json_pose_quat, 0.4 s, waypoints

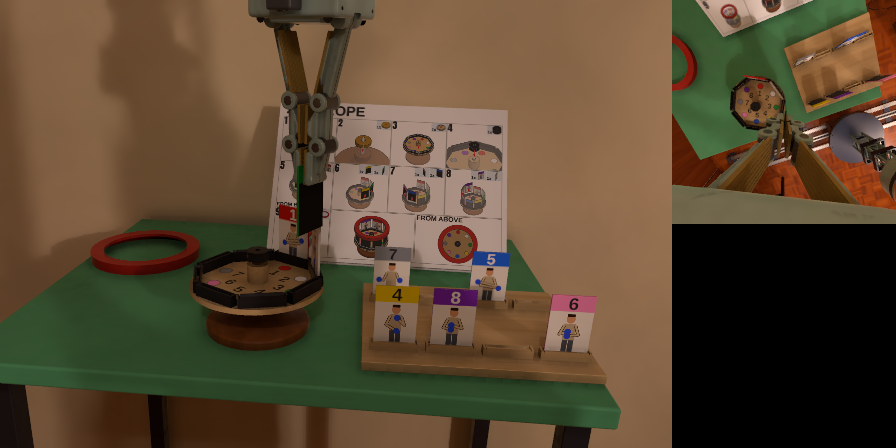R 603 489 236, 0 -1 -100, -47 -88 1, 1. Camera -74 413 377, 95 6 -30, 7 -100 3
{"arm": {"position": [0.603, 0.489, 0.236], "rotation": [0.005, 0.970, -0.244, -0.001], "gripper": 0.001}}

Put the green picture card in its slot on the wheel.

{"arm": {"position": [0.602, 0.491, 0.188], "rotation": [0.001, 0.969, -0.246, -0.002], "gripper": 0.000}}
